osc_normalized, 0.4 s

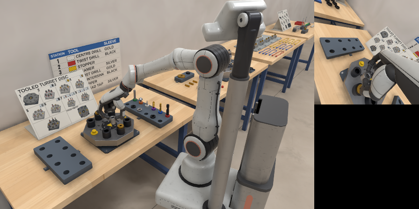R 548 -44 155, -2 -1 -100, 97 25 -2, 14, tips 24 43 154, 26 91 156, 9 64 89, -14 60 79, -31 59 72. Base. Camera -132 803 855, 39 -78 -50, -89 -45 1

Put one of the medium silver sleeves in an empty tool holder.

[0.114, 0.206, -0.064, 0.000, 0.000, 0.000, 1.00, 0.000, 0.000, 0.000, 0.000, 0.000, 0.000, 0.000, 0.000, 0.000, 0.000, 0.000, 0.000, 0.000, 0.000, 0.000, 0.000, 0.000, 0.000]
